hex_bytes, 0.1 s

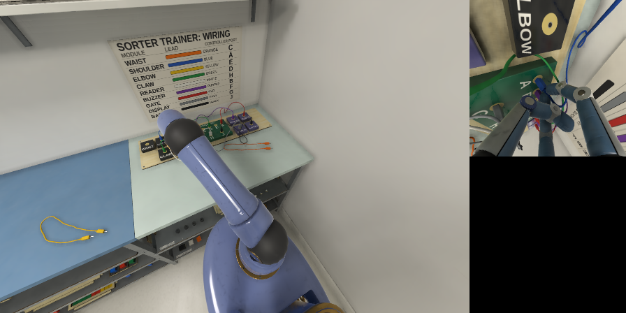R -262 594 707, 8 74 67, 1 -67 74, 13, tips 0 27 99, 9 1 142, -8 -1 141. Base. Camera 654, 0 77 64, 100 0 0

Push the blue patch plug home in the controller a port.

800800800800800800FFF80080080087982082778581882E800800800
